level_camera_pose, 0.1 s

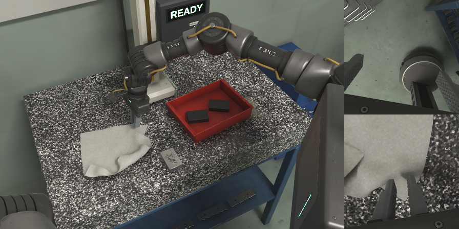R -149 895 828, -13 99 -8, -54 0 84, 18. L -250 673 172, 0 100 0, 32 0 95, 110. Camera 940, -1 72 69, 100 1 0
R463724457487599492446500584018 L438668293500600500532500595110

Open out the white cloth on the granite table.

R460718446483598487441500581026
